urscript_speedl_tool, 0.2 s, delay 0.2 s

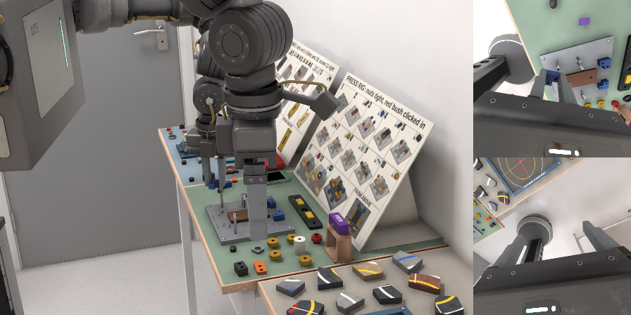R 9 356 693, 0 100 0, -2 0 -100, 110. L -80 614 1328, 0 100 0, 97 0 -25, 23. Base. Camera 699, -2 39 92, 100 5 0

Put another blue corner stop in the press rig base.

speedl(in_tool([0.000, 0.000, 0.000, 0.00, 0.00, 0.00]), a=5) # right
rq_move(0) # right
speedl(in_tool([-0.035, 0.013, -0.001, 0.00, 0.00, -0.71]), a=5) # left
rq_move(255) # left
set_base([0.000, 0.000, 0.00])
